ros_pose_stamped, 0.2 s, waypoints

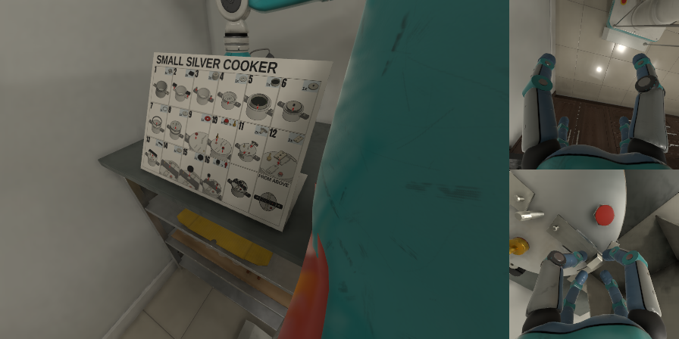R 409 -490 141, 0 -1 -100, -9 100 -1, 31, tips 0 -22 123, 25 0 123, 0 22 123, -23 0 123. L 301 298 152, 0 0 -100, -50 -87 0, 126, tips 0 73 123, 73 0 123, 0 -73 123, -73 0 123. Base. Head -60 38. Camera 119 -75 295, 39 -68 -62, -87 -50 0
right_pose: {position: {x: 0.4085, y: -0.4902, z: 0.1410}, orientation: {x: -0.043, y: 0.999, z: -0.003, w: 0.000}}
right_gripper: {position: 0.0313}
right_thumb: {thumb_x: 0.0000, thumb_y: -0.0224, thumb_z: 0.1230}
right_index: {index_x: 0.0248, index_y: 0.0000, index_z: 0.1229}
right_middle: {middle_x: 0.0000, middle_y: 0.0222, middle_z: 0.1232}
right_ring: {ring_x: -0.0232, ring_y: 0.0000, ring_z: 0.1230}
left_pose: {position: {x: 0.3012, y: 0.2977, z: 0.1522}, orientation: {x: -0.966, y: 0.258, z: 0.000, w: 0.001}}
left_gripper: {position: 0.1261}
left_thumb: {thumb_x: 0.0000, thumb_y: 0.0727, thumb_z: 0.1231}
left_index: {index_x: 0.0728, index_y: 0.0000, index_z: 0.1231}
left_middle: {middle_x: 0.0000, middle_y: -0.0728, middle_z: 0.1231}
left_ring: {ring_x: -0.0728, ring_y: 0.0000, ring_z: 0.1231}
base: {forward: 0.0000, left: 0.0000, turn_left: 0.000}
head: {pan: -1.046, tilt: 0.662}

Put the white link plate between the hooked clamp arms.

right_pose: {position: {x: 0.4080, y: -0.4921, z: 0.1522}, orientation: {x: -0.042, y: 0.999, z: -0.003, w: 0.000}}
right_gripper: {position: 0.0319}
right_thumb: {thumb_x: 0.0000, thumb_y: -0.0227, thumb_z: 0.1229}
right_index: {index_x: 0.0230, index_y: 0.0000, index_z: 0.1229}
right_middle: {middle_x: 0.0000, middle_y: 0.0217, middle_z: 0.1229}
right_ring: {ring_x: -0.0234, ring_y: 0.0000, ring_z: 0.1229}
left_pose: {position: {x: 0.3013, y: 0.2977, z: 0.1522}, orientation: {x: -0.966, y: 0.258, z: 0.000, w: 0.001}}
head: {pan: -1.044, tilt: 0.663}
